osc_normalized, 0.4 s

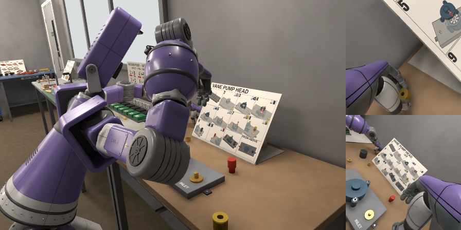R 332 -300 322, 0 0 -100, 91 42 0, 52, tips 15 13 124, 23 80 125, 6 81 125, -10 40 66. L 703 259 17, 0 0 -100, -97 26 0, 21, tips 15 -31 124, 24 -66 125, 6 -67 125, -10 -40 63. Base. Camera -54 -909 517, 43 85 -30, 88 -47 -7

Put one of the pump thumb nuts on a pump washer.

[0.000, 0.000, 0.000, 0.000, 0.000, 0.000, -0.10, 0.000, 0.000, 0.000, 0.000, 0.000, 0.000, 0.000, 0.000, 0.000, 0.000, 0.000, 0.000, 0.001, 0.003, 0.065, 0.000, 0.000, 0.000, 0.89, 0.005, -0.016, -0.006, -0.004, 0.012, -0.002, 0.000, 0.012, -0.006, 0.000, -0.001, -0.021, 0.000, 0.000, 0.000]
